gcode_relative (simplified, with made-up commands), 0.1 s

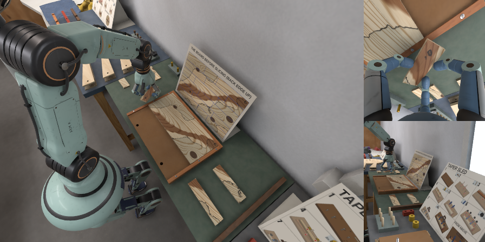R 309 243 52, -2 3 -100, -57 82 4, 40, tips 0 -31 133, 22 16 131, -21 16 131. Base. Camera 208 -352 693, 23 49 -84, 90 -44 0

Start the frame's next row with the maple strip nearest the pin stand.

G91 G1 X-7.0 Y-13.2 Z0.3 A0.1 B0.1 C10.5 S25.5
